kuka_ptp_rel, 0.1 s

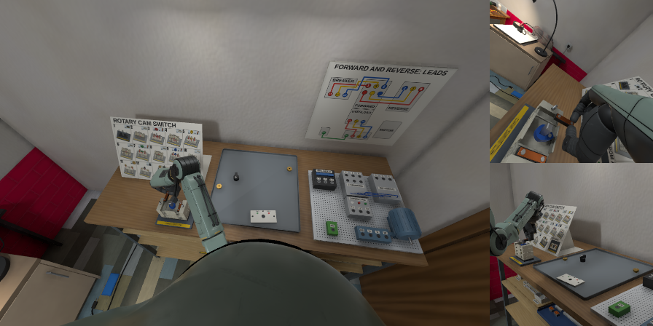R joints -38 14 102 26 -86 -44, 447 415 84, 7 4 -100, 7 100 4, 0, tips 23 43 129, 24 70 130, 8 53 78, -13 50 69. Torso joints 725. Base. Camera 103 16 833, 60 13 -79, 21 -98 0

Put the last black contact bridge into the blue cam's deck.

PTP_REL {A1 -0.10, A2 -0.06, A3 0.04, A4 -0.06, A5 0.06, A6 0.07}
